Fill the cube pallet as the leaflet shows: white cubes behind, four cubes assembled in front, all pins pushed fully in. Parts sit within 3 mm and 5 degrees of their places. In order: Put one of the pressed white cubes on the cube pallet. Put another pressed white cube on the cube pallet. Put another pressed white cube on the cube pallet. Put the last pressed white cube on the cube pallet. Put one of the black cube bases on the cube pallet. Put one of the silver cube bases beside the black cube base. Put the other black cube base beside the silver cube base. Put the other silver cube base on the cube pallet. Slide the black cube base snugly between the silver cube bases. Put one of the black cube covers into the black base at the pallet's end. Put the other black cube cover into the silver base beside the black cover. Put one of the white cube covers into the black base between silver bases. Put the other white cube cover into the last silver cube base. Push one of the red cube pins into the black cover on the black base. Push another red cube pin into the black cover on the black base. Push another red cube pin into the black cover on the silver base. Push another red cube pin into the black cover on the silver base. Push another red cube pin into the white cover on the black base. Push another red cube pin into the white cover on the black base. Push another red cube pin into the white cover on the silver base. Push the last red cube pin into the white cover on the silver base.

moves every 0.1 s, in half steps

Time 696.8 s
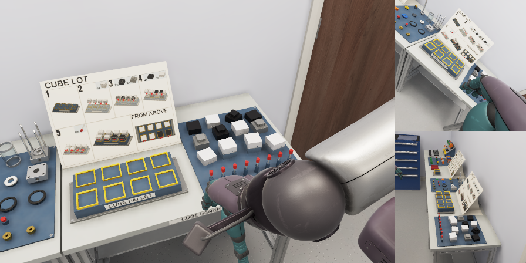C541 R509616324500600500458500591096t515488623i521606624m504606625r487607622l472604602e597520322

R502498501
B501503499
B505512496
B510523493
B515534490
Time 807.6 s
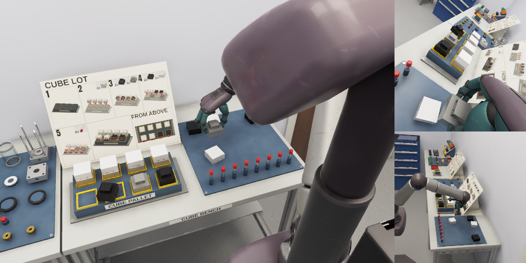C541 R510672456500600500405500470044t515517624i524576626m507576625r490542556l478542551e571585395

R390486427
R390484427
R389486429
R390484430
R389486429
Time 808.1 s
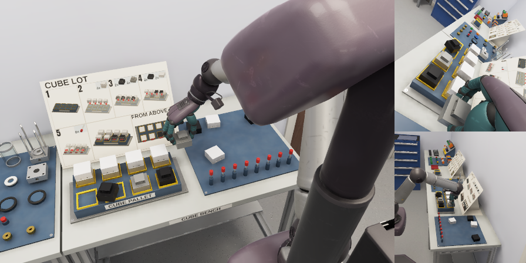C541 R482669438500600500405500470044t515517624i524576626m507576625r490542556l478542551e562580391

R390484430
R391484428
R391484428
R389484429
R390486430
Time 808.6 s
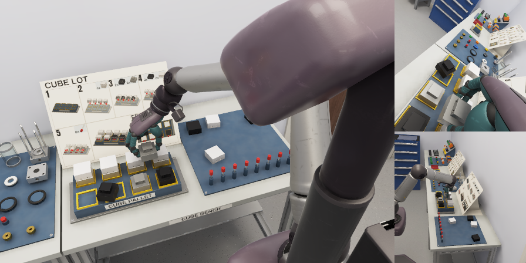C541 R456666422500600500405500470044t515517624i524576626m507576625r490542556l478542551e550579388

R390486430
R390484430
R391484428
R391486428
R394496432
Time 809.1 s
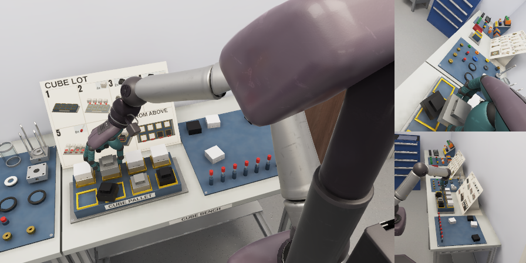C541 R431664407501600500405500470044t515517624i524576626m507576625r490542556l478542551e534582386

R399506435
R420522447
R444536461
R467548476
R480556486
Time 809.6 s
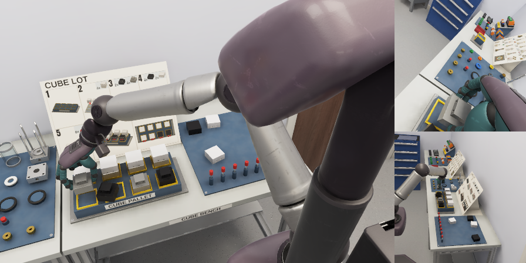C541 R415671397500600500405500470044t515517624i524576626m507576625r490542556l478542551e521588385

R491556492
R497552494t504532491i498484496m499486496r500501500
R502532497
hold
hold
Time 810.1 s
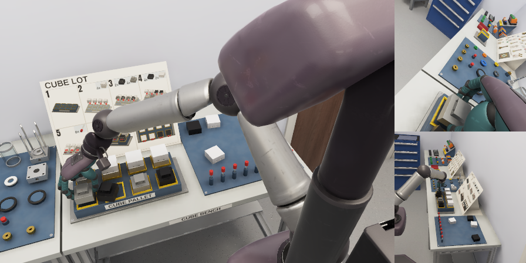C541 R414680396500600500405500470044t516517624i523576625m506576625r490543556l478542551e518592387

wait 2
R504502500500498500500
R504508500500496500500
R504512500
R503514499
R503514499
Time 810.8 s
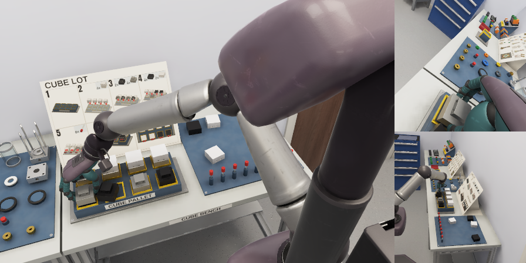C541 R415682397500600500405500468044t516517624i523576625m506576625r490543556l478542551e518593389

R503514499t501524495i499487498m500489498e491506499
R503508499t500508499i500496499m500496499
Rt500499500i500501500m500501500
Rt500497500i500503500m500503500
Rt500496500i500505500m500505500
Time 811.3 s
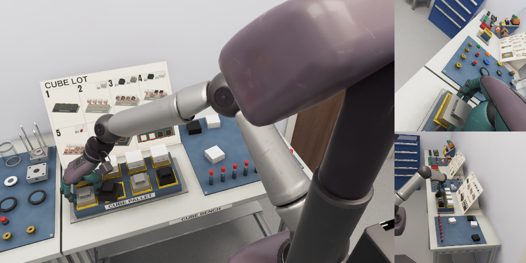C541 R415684397500600500405500468049t515515624i524578625m506578625r490543556l478542551e517593388

Rt500493500i500508500m500508500r500499502l500499504
Rt500493500i500504500m500504500r500498506l500499503
Rr500499504l501498506
Rl500499503
Rr500500502l500500503
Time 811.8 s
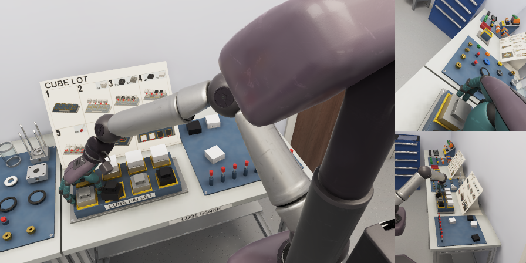C541 R415684397500600500405500468062t515507625i524584625m506584625r490541561l478539557e517593388

Rt500502500l500500502
Rt500503500r500500502l501499502
Rr500500502l501500501
Rr500500502l501500501
R503496499l500500501
R503484499r500499501
R503468499r500499501
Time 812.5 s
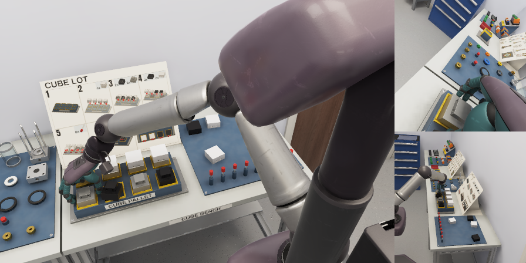C541 R415684397500600500405500468059t515510625i524584625m506584625r490541565l479539560e517593388

R501452498r500499501
R504442498
R507434500
R515432502497502501500
R530448508493512500500t500507500i500497500m500497500r500500499l500500499
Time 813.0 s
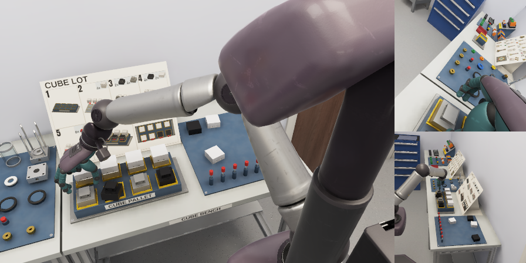C541 R416671397500600500405500469059t515510624i524584625m506584625r490540566l479539560e520588385

R544468512487524499500t500504500i500496500m500496500r500500501l501500500
R554484515484532500500t500509499i500495500m500495499r500500499l500500499
R558494515481536501500t500502500m500497500r500500501l500500501
R560500516481536501500t500507500i500496500m500496500r500500499l500500499
R558502515481534501500t500498500i501500500m500501500r500500501l500500501
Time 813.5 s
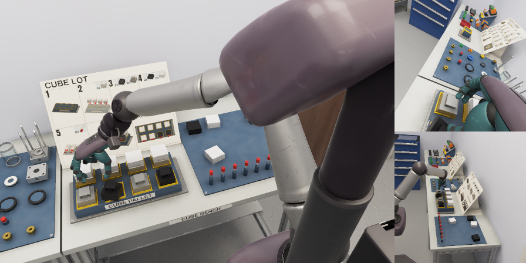C541 R427667400498599487400497492045t515518624i524578625m506578625r490540566l479539559e531581383

R549506512486528501500t500498500i500499500m500499500
R536510509488520500500
R521508503494512499500
R511504502
hold
